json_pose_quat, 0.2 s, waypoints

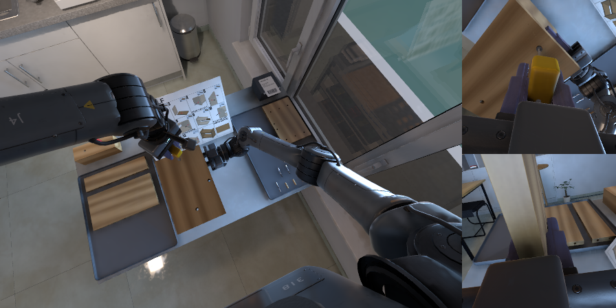R 466 39 207, 1 100 1, 100 -1 1, 20. L 464 58 407, 1 0 -100, 56 -83 1, 26. Base. Camera 208 -21 959, 30 -13 -94, -40 -92 0
{"right": {"position": [0.466, 0.039, 0.207], "rotation": [0.498, -0.497, -0.496, -0.508], "gripper": 0.020}, "left": {"position": [0.464, 0.058, 0.407], "rotation": [0.003, 0.956, 0.292, 0.003], "gripper": 0.026}, "base": [0.000, 0.000, 0.000]}

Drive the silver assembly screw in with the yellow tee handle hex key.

{"right": {"position": [0.467, 0.039, 0.207], "rotation": [0.504, -0.499, -0.496, -0.501], "gripper": 0.000}, "left": {"position": [0.463, 0.057, 0.412], "rotation": [0.002, 0.906, 0.422, 0.000], "gripper": 0.000}}
